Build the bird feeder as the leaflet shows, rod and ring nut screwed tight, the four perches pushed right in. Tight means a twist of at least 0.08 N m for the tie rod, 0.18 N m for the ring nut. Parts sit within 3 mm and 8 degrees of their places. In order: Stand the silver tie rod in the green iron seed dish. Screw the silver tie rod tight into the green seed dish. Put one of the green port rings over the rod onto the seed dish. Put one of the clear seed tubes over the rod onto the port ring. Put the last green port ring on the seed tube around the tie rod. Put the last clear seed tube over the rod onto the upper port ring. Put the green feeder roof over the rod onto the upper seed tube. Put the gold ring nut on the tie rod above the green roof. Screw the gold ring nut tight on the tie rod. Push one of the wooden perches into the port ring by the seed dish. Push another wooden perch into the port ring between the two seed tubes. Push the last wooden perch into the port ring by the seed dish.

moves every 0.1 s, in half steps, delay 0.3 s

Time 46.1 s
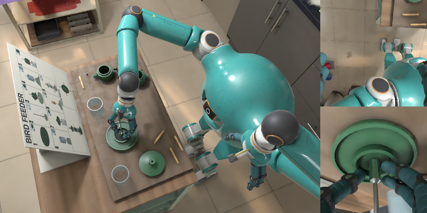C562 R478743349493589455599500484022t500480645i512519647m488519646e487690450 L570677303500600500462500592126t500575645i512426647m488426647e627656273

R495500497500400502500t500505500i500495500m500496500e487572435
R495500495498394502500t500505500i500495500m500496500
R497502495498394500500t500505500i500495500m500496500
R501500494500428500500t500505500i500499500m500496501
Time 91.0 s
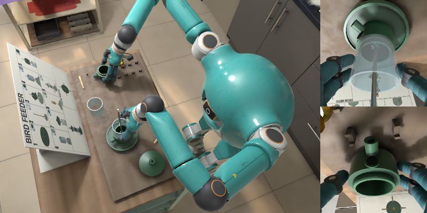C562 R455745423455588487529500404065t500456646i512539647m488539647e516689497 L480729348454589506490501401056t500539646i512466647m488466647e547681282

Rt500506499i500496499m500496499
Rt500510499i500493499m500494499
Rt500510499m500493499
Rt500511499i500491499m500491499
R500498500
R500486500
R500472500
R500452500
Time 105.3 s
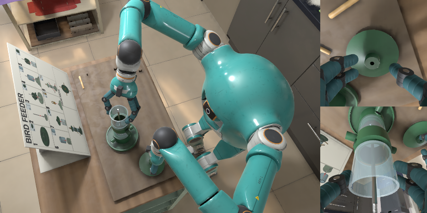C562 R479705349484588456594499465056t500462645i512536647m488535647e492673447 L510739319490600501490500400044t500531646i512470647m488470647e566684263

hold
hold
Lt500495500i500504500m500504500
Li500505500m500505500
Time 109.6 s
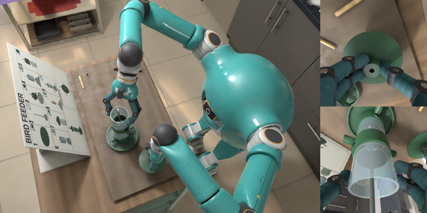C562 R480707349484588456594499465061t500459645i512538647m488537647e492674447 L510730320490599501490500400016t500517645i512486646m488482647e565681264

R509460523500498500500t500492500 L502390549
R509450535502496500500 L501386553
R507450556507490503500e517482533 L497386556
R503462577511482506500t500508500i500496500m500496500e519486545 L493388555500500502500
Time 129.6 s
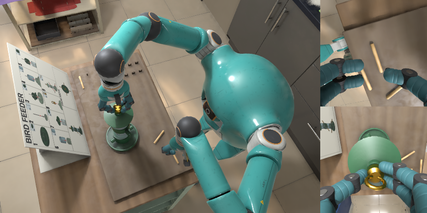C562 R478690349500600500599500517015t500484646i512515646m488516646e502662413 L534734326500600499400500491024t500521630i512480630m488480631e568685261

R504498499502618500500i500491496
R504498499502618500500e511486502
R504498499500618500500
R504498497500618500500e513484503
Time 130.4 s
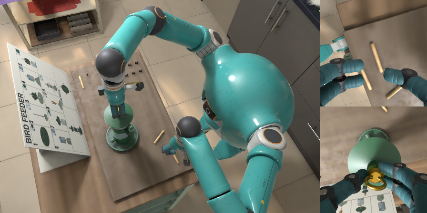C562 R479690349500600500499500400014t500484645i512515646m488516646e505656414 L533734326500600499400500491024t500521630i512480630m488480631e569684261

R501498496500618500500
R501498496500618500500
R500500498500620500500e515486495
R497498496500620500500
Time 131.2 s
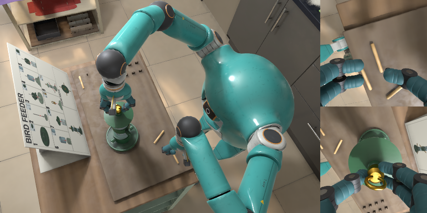C562 R479690348500600500402500520014t500484645i512515645m488516646e511651413 L534734326500600499400500491024t500521630i512480630m488480631e569685261

R498498500502620500500e498502498
R498498500502612500500t500511496i500493498m500491497
R498498500500578500500t500504499i500497499m500497499
R500498500t500499500i500501500m500501500
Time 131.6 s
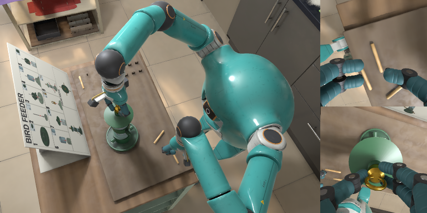C562 R479690348500600500443500582014t500485645i512515645m488516646e512651413 L534734326500600499400500491024t500521630i512480630m488480631e569685261

R502500502500466500500t500498500i500502500m500502500
R502500502500410500500t500497500i500503500m500503500
R502500500500384500500t500496500i500504500m500504500e489512504
R500500502498380500500t500495499i500505500m500505500
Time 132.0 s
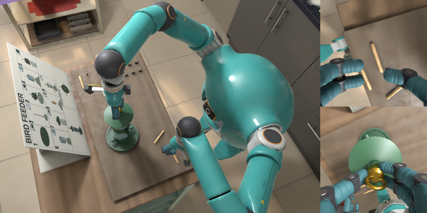C562 R479690348500600500493500600017t500483646i512517646m488518647e511651413 L534734326500600499400500491024t500521630i512480630m488480631e569684261

R502498502498380500500i500503500m500503500
R500500502500380500500t500498500m500501500e490512500
R500500502500380502500
R500500502500380502500
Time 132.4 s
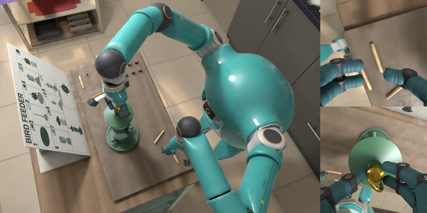C562 R479690348500600500428500570025t500479646i512521646m488521647e509653413 L534734326500600499400500491024t500521630i512480630m488480631e569684261

R500500502500380500500i500501501e488514500
R500502500500380500500
R498500500498382500500
R498500502500382500500e492512500
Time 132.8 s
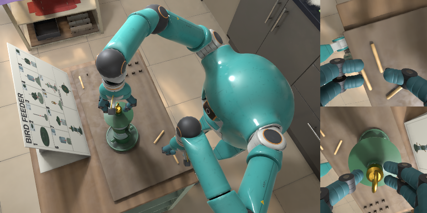C562 R479690349500600500403500477028t500477646i512522646m488523647e505657414 L534734326500600499400500491024t500521630i512480630m488480631e569685261

R498500500500380500500
R500500500500380500500
R498500500500380500500e493512497
R498500500498380500500
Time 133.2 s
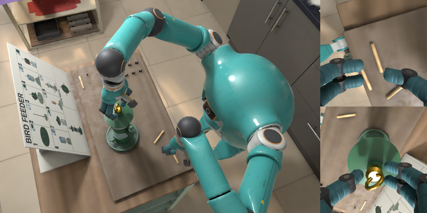C562 R479690349500600500446500416029t500477646i512523647m488523647e504659414 L534734326500600499400500491024t500521630i512480630m488480631e569685261

R500500500498380500500
R500502498500380502500e495510495
R500500498500380502500
R500500498500380500500e504498499
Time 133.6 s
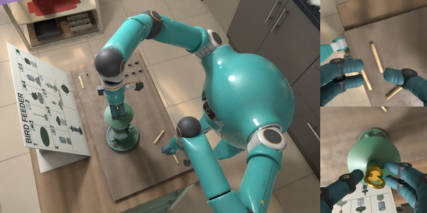C562 R479690349501600500541499409029t500477646i512523647m488523647e501663413 L534734326500600499400500491024t500521630i512480630m488480631e569685261

R500500500500380500500
R500498500498380500500e502494502
R500502498498380500500e502496502
R500500498498380502500t500505500i500495500m500496500
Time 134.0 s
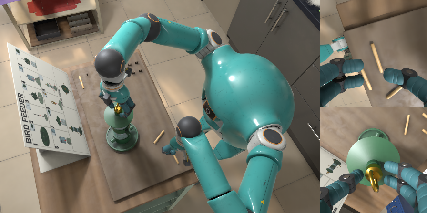C562 R479690348500600500597500474029t500477646i512523647m488523647e501663412 L534734326500600499400500491024t500521630i512480630m488480631e569685261

R500500500500380502500i500494500m500495500e495508497
R500498500500388500500t500505500i500494500m500495500
R500500500500430500500t500505500i500494500m500495500
R500502500500472500500t500500499i500494500m500495500
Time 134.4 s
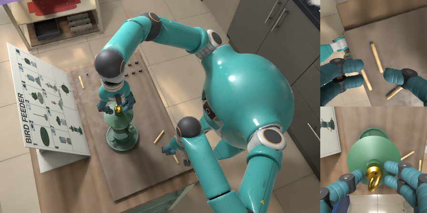C562 R479690348500600500587500549027t500478646i512522647m488522647e501663412 L534734326500600499400500491024t500521630i512480630m488480631e568685261

Rt500499500i500497500m500499500
Rt500507498i500496498m500497499
R500500500500510500500t500514495i500492496m500493497
R500500500500550500500t500518493i500489495m500489496
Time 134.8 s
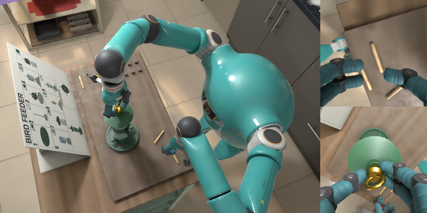C562 R479690348500600500549500587018t500481646i512516647m488517647e500665412 L534734326500600499400500491024t500521630i512480630m488480631e569684261

R500500502500592500500e505488503
R502498502500614500500i500489496m500489496
R502498502500618500500e509484506
R502498502500618498500
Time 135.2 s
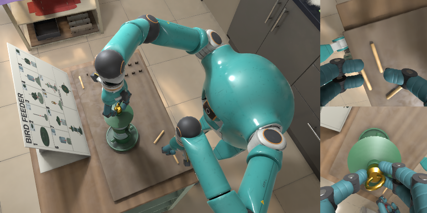C562 R478691348500600500568500573014t500484645i512514646m488515646e501664412 L533734326500600499400500491024t500521630i512480630m488480631e569684261

R504498501500618498500
R504498499502620500500e511486502
R504498499502620500500
R504498499500618500500
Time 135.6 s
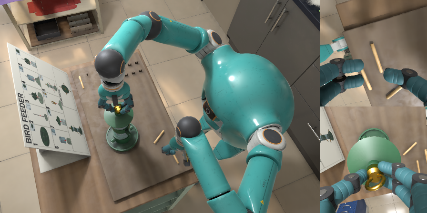C562 R479691349501600500600499495014t500484645i512514646m488515646e502662413 L534734326500600499400500491024t500521630i512480630m488480631e569685261

R504498499500618500500e511484504
R502498500500620500500
R504498497500620498500
R504498497500620498500e512486498
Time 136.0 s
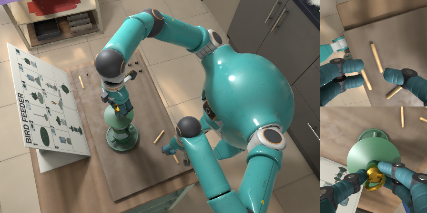C562 R479691349500600500560500420014t500484645i512514646m488515646e504659414 L534734326500600499400500491024t500521630i512480630m488480631e569684261

R502498498502618500500
R502498498502618500500e518482496
R501498496500618500500
R501498496500618500500
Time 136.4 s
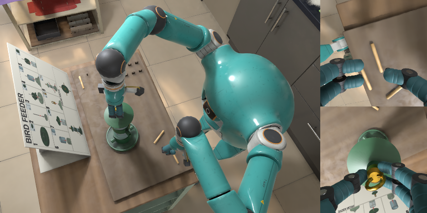C562 R479691349501600500487500401014t500484645i512514646m488515646e506657414 L533734326500600499400500491024t500521630i512480630m488480631e569685261

R500498498500618498500e515486495
R498498498500620500500
R498498498502620500500
R498498500502620500500
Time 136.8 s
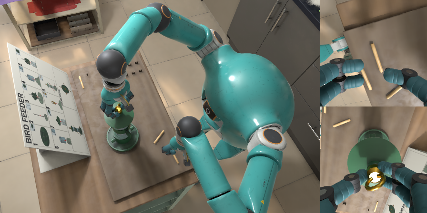C562 R480691348500600500411500455014t500484645i512514646m488515646e509653414 L534734326500600499400500491024t500521630i512480630m488480631e569685261

R496498503500618500500e500498500
R498498502500616500500
R496498503500614498500
R498500500500614498500e500500500
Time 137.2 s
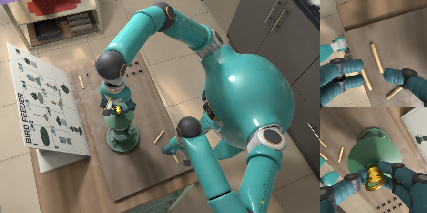C562 R479691348500600500409500541014t500484645i512514646m488515646e511651413 L534734326500600500400500491024t500521630i512480630m488480631e569685261

R498500502502612500500t500513495i500491497m500491497
R499498504502582500500t500505498i500496499m500496499
R498498502500542500500t500499500i500501500m500501500
R500500502500478500500t500498500i500502500m500502500
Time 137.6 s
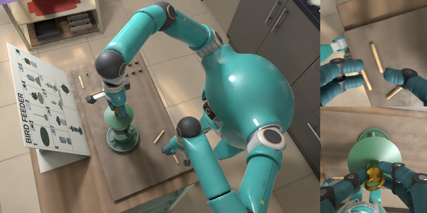C562 R479691347500600499469501595014t500484645i512514646m488515646e512651413 L534734326500600500400500491024t500521630i512480630m488480631e569685261

R500500502500418500500t500498500i500504500m500503500
R500500502500388500500t500498499i500504500m500504500
R500500502500380500500t500497499i500506500m500505500
R503500504498380500500t500497499i500505500
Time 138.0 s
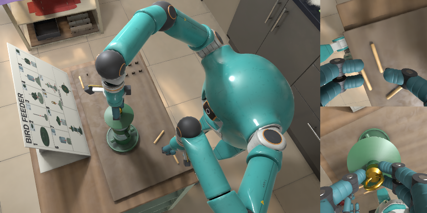C562 R479690348500600500488500599018t500480646i512515647m488516646e512651413 L534734326500600499400500491024t500521630i512480630m488480631e569685261

R502500502498380500500t500497500m500503500
R500500502500380500500t500499500e488512502
R500500500500380502500
R502500500498380500500t500501500e494506501
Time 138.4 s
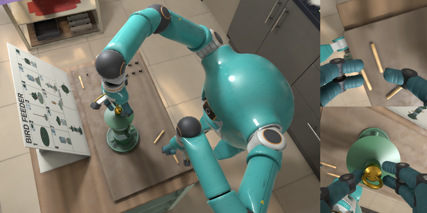C562 R479690348500600499412501547028t500476645i512521647m488521646e506656414 L534734326500600499400500491024t500521630i512480630m488480631e568685261

R500502502500380500500
R498500502500380500500
R498500500498380500500e489512498
R498500500498380500500
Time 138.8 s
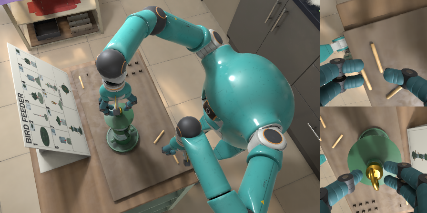C562 R479691348500600500408500461029t500476645i512522647m488522646e505658414 L534734326500600499400500491024t500521630i512480630m488480631e568685261

R500500500500380502500
R498500500500380502500e495510495
R498500500500380500500
R500500500500380500500
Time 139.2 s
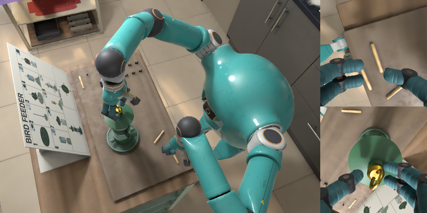C562 R479690349500600500472500404029t500476645i512522647m488522646e502661414 L534734326500600499400500491024t500521630i512480630m488480631e569685261

R500500498498380500500e493510497
R500500498498380500500e497502496
R500500500500380502500
R500502500500380502500e504496499
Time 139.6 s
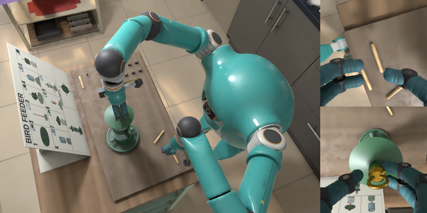C562 R479690348500600500557500418029t500476645i512522647m488522646e501663413 L534734326500600499400500491024t500521630i512480630m488480631e569685261

R500500498500380500500
R500498498498380500500e502498500
R500500498498380500500t500502500i500497500m500498500e502494502
R500498500498380500500t500504500i500495500m500495500
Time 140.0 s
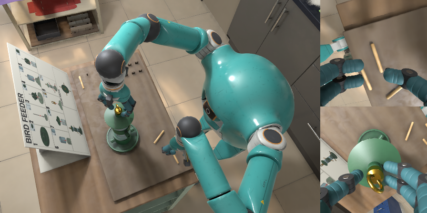C562 R479691348500600500600500492029t500476645i512522647m488522646e501663412 L534734326500600499400500491024t500521630i512480630m488480631e568685261

R500500500500384502500t500504500i500495500e498506498
R500502500500420502500t500504500i500495500m500495500
R502500500500466500500t500499500i500495500m500495500
Ri500495500m500495500
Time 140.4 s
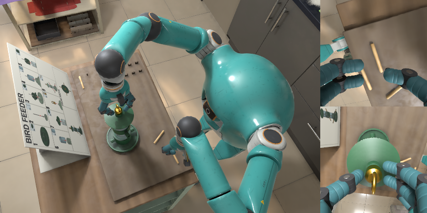C562 R479690348501600500569500572023t500479645i512519647m488520646e501664412 L534734326500600499400500491024t500521630i512480630m488480631e569685261

Ri500495500m500499500
R500498500500504500500i500495500m500501500
R500500500500540500500i500495500
R502500500500586500500i500497500e505490505
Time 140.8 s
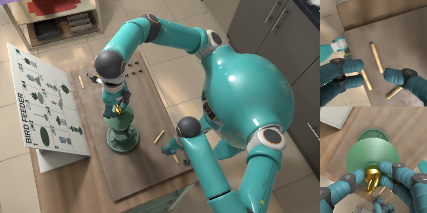C562 R479691348500600500549500587019t500478646i512513647m488515647e501664412 L534734326500600499400500491024t500521630i512480630m488480631e569685261

R502500500500612500500t500505499i500497499m500495499
R504500499500618500500t500510497i500494497m500491497
R504500497502618500500t500515495i500490495m500487496e511486502
R503500495500618498500m500488495
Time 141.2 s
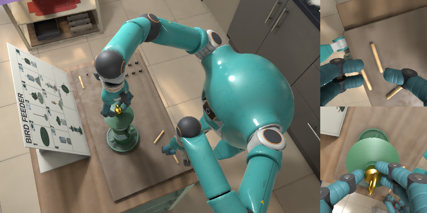C562 R479690348500600500580500560018t500478645i512510647m488517647e501663413 L534734326500600499400500491024t500521630i512480630m488480631e568685261

R503498495500618500500t500514495i500490496m500487495
R501498496500618500500e512484498
R501498494500620500500
R501498496500620498500
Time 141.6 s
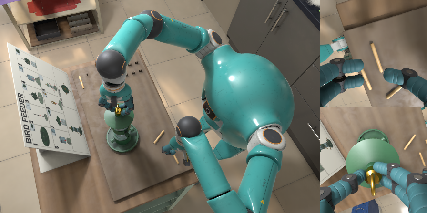C562 R480691348500600500597500477013t500481645i512507646m488514646e503660413 L534734326500600499400500491024t500521630i512480630m488480631e569685261

R499498496502620498500e513486495
R497500496502618500500
R497498496500618500500
R497498496500620500500e514488497
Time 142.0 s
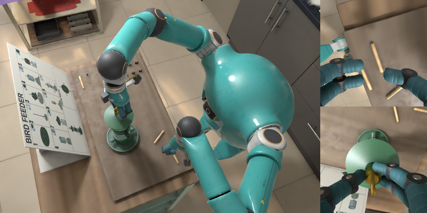C562 R480691347501600500545499411012t500481645i512507646m488514646e505657413 L534734326500600499400500491024t500521630i512480630m488480631e569684261

R496500499500620500500
R496498499502618500500i500493497e517486494
R496498501502618498500
R496498501500618500500
